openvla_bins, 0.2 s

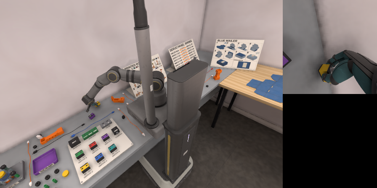R -407 94 1164, 41 40 82, -77 -33 55, 19, tips 13 24 104, 20 55 105, 6 56 105. Base. Camera 785, -11 -78 -62

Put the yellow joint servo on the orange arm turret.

144 119 123 134 149 146 14 128 128 128 128 128 128 128 128 128 128 128 128
